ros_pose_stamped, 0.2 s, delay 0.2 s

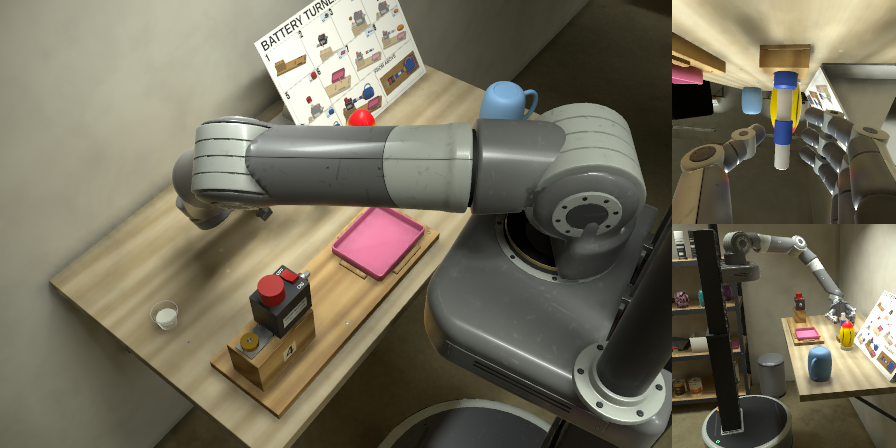R 565 -232 109, -25 -93 -26, 97 -26 0, 49, tips 0 -38 176, 30 35 178, 0 35 178, -30 35 178. Base. Camera 2 567 1056, 36 -53 -77, -85 -52 -3
pose: {position: {x: 0.5647, y: -0.2321, z: 0.1089}, orientation: {x: 0.630, y: 0.482, z: -0.483, w: 0.371}}
gripper: {position: 0.0490}
thumb: {thumb_x: 0.0000, thumb_y: -0.0375, thumb_z: 0.1757}
index: {index_x: 0.0303, index_y: 0.0352, index_z: 0.1777}
middle: {middle_x: 0.0000, middle_y: 0.0347, middle_z: 0.1778}
ring: {ring_x: -0.0303, ring_y: 0.0349, ring_z: 0.1779}
base: {forward: 0.0000, left: 0.0000, turn_left: 0.000}

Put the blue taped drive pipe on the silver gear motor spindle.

pose: {position: {x: 0.5612, y: -0.2434, z: 0.1066}, orientation: {x: 0.629, y: 0.483, z: -0.483, w: 0.371}}
gripper: {position: 0.0184}
thumb: {thumb_x: 0.0000, thumb_y: -0.0200, thumb_z: 0.1758}
index: {index_x: 0.0303, index_y: 0.0189, index_z: 0.1778}
middle: {middle_x: 0.0000, middle_y: 0.0175, middle_z: 0.1779}
ring: {ring_x: -0.0303, ring_y: 0.0169, ring_z: 0.1780}
base: {forward: -0.0001, left: 0.0000, turn_left: 0.000}
